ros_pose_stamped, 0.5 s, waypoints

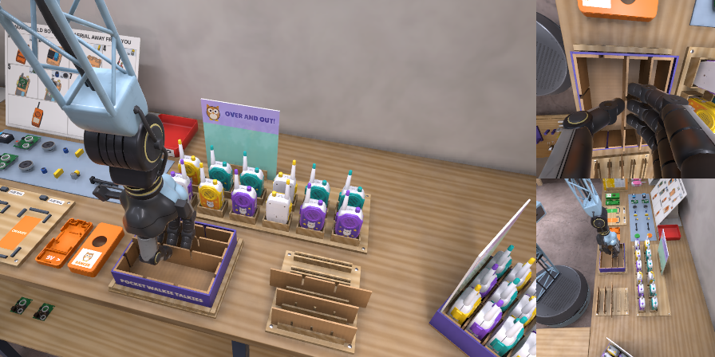R 559 265 62, 11 5 -99, 89 45 11, 0, tips 0 -13 175, 30 10 178, 0 11 178, -30 11 178. Camera 341 -167 650, 57 48 -67, 66 -75 3
pose: {position: {x: 0.5588, y: 0.2648, z: 0.0623}, orientation: {x: 0.524, y: 0.850, z: 0.047, w: 0.033}}
gripper: {position: 0.0004}
thumb: {thumb_x: 0.0000, thumb_y: -0.0129, thumb_z: 0.1748}
index: {index_x: 0.0303, index_y: 0.0103, index_z: 0.1778}
middle: {middle_x: 0.0000, middle_y: 0.0108, middle_z: 0.1778}
ring: {ring_x: -0.0303, ring_y: 0.0112, ring_z: 0.1779}

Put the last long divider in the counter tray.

pose: {position: {x: 0.5590, y: 0.2649, z: 0.0623}, orientation: {x: 0.524, y: 0.850, z: 0.047, w: 0.034}}
gripper: {position: 0.0094}
thumb: {thumb_x: 0.0000, thumb_y: -0.0165, thumb_z: 0.1748}
index: {index_x: 0.0303, index_y: 0.0145, index_z: 0.1778}
middle: {middle_x: 0.0000, middle_y: 0.0149, middle_z: 0.1778}
ring: {ring_x: -0.0303, ring_y: 0.0156, ring_z: 0.1779}
